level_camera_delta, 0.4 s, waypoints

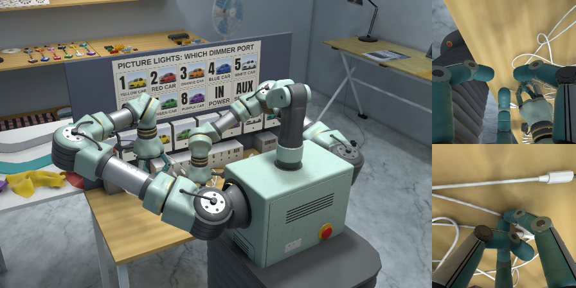R -62 909 1276, -4 100 -8, -57 -9 -82, 14, tips 0 28 103, 8 4 147, -7 4 146. L -206 737 1162, 0 100 -1, -65 0 76, 28, tips 0 22 133, 20 -11 132, -19 -11 133. Base. Camera 924, 0 47 88, 100 0 0

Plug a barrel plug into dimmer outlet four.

R502499477500483500499t500500498i499500500m500501500 L500500500500500500499t500500499i499501500m500500500 B499500500
